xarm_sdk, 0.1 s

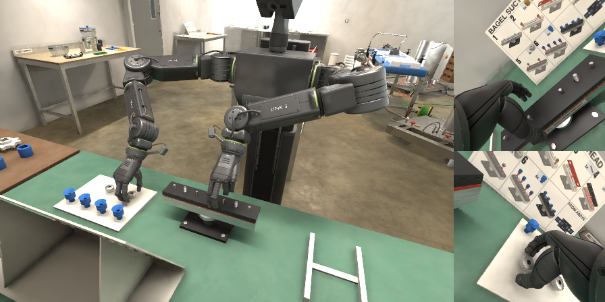R 540 -310 24, 0 1 -100, 100 -9 0, 41, tips 12 12 104, 20 66 105, 6 66 105, -9 34 55, -18 33 50. L 534 -22 114, 1 0 -100, -100 1 -1, 67, tips 12 1 105, 20 -79 105, 5 -79 105, -8 -34 51, -19 -34 46. Base. Camera 1001 158 537, -82 -29 -50, -36 93 5
right.set_servo_cartesian([540.3, -310.1, 23.9, -179.9, -0.3, 84.8])
right.set_gripper_position(434)
right.move_thumb(12.2, 12.4, 104.4)
right.move_index(20.3, 66.1, 105.5)
right.move_middle(5.7, 66.2, 105.4)
right.move_ring(-8.6, 33.9, 55.2)
right.move_little(-18.0, 32.8, 50.0)
left.set_servo_cartesian([533.6, -21.8, 113.5, -179.3, 0.2, -90.5])
left.set_gripper_position(709)
left.move_thumb(12.5, 0.7, 104.6)
left.move_index(19.9, -79.1, 105.5)
left.move_middle(5.2, -79.1, 105.4)
left.move_ring(-8.2, -34.3, 50.9)
left.move_little(-18.6, -33.7, 46.3)
base.move(0.0, 0.0, 0.0)

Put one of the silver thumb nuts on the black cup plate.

right.set_servo_cartesian([540.5, -309.7, 24.4, -179.9, -0.3, 84.8])
right.move_index(20.3, 66.1, 105.4)
right.move_middle(5.6, 66.3, 105.4)
right.move_ring(-8.6, 34.0, 54.6)
right.move_little(-17.9, 32.8, 50.1)
left.set_servo_cartesian([534.7, 34.7, 135.9, -180.0, 0.2, -90.0])
left.set_gripper_position(696)
left.move_thumb(12.5, 0.1, 104.7)
left.move_index(19.9, -78.1, 105.5)
left.move_middle(5.1, -79.4, 105.3)
left.move_ring(-8.2, -34.4, 52.9)
left.move_little(-17.5, -33.4, 49.2)
